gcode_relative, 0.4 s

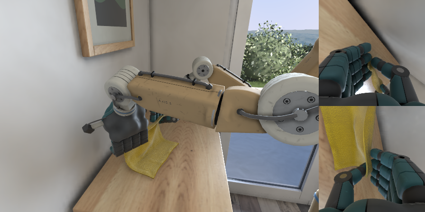R 651 -234 1084, 60 -3 -80, 77 -28 58, 0, tips 0 -15 181, 43 7 184, 14 7 184, -14 7 184, -43 7 184. L 741 -42 1076, 26 -44 -86, 66 -56 49, 0, tips 0 11 177, 43 -12 183, 14 -12 183, -14 -12 183, -43 -12 183. Camera 506 472 1423, 19 -91 -38, -98 -20 0

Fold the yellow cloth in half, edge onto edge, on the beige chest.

T1 G91 G1 X0.0 Y-0.3 Z-0.8
T2 G91 G1 X-1.6 Y0.5 Z-0.6 A-0.2 B0.0 C0.3 S0.0
